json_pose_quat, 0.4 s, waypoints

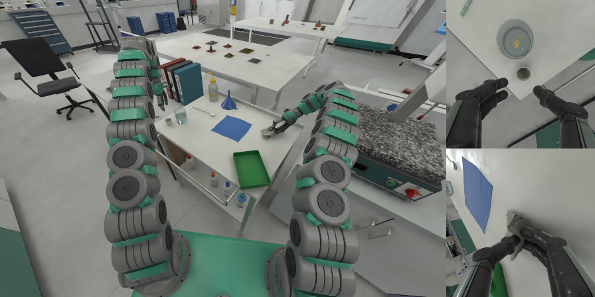R 747 -214 31, -12 64 -76, 13 -74 -65, 0, tips 0 -7 146, 12 6 147, -12 7 146. L 759 454 143, 3 1 -100, -97 -25 -4, 41, tips 0 29 145, 12 -28 147, -12 -29 147. Camera 28 9 639, 66 8 -75, 12 -99 0
{"right": {"position": [0.747, -0.214, 0.031], "rotation": [0.348, -0.933, -0.082, 0.033], "gripper": 0.000, "thumb": [0.000, -0.007, 0.146], "index": [0.012, 0.006, 0.147], "middle": [-0.012, 0.007, 0.146]}, "left": {"position": [0.759, 0.454, 0.143], "rotation": [0.015, -0.791, 0.611, -0.010], "gripper": 0.041, "thumb": [0.000, 0.029, 0.145], "index": [0.012, -0.028, 0.147], "middle": [-0.012, -0.029, 0.147]}}

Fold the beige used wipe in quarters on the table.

{"right": {"position": [0.749, -0.220, 0.025], "rotation": [0.358, -0.929, -0.082, 0.032], "thumb": [0.000, 0.003, 0.141], "index": [0.012, -0.001, 0.144], "middle": [-0.012, 0.000, 0.143]}, "left": {"position": [0.758, 0.454, 0.143]}}
